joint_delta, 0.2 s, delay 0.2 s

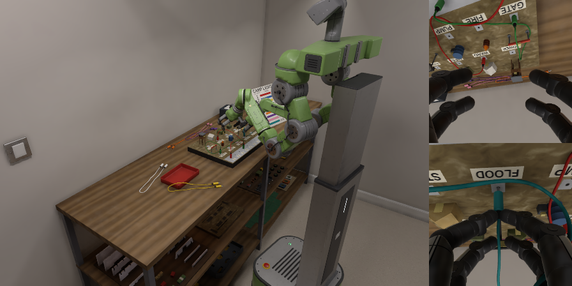R joints -8 -26 64 61 22 -72 -71, 591 -120 91, 59 11 -80, -16 99 2, 1, tips 18 -10 146, 18 7 146, -18 12 148, -18 -11 148. L joints -11 -31 58 101 38 -115 -51, 502 120 224, 56 -10 -82, 17 98 0, 60, tips 19 38 139, 18 -38 139, -18 -38 139, -18 38 138. Torso joints 818. Base. Camera -563 1240 921, 64 -61 -47, -69 -72 0

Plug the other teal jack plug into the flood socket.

R499498496500497507499499t500508497i500487494r500500500 L500501501498501500501501t500500500i500500500m500499500r500500500 B500500500
